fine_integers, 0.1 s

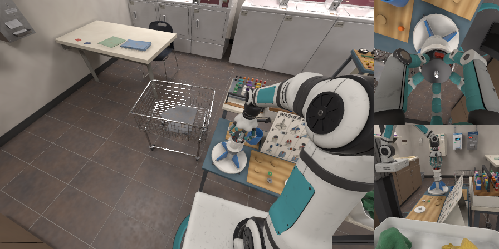R 518 64 996, -1 -1 -100, -75 66 0, 52, tips 0 -34 146, 32 -11 146, 20 28 146, -20 27 146, -33 -11 146. Base. Camera 14 208 1644, 59 17 -79, 28 -96 0
51792,6435,99557,12975,-28479,143,5233,0,-3450,14639,3244,-1057,14618,2034,2781,14642,-1979,2709,14620,-3269,-1074,14629,0,0,0

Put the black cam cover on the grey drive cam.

51756,6444,99074,12977,-28485,148,3762,0,-2786,14403,2451,-772,14360,1486,1988,14320,-1430,2012,14303,-2478,-925,14400,-1,-1,4
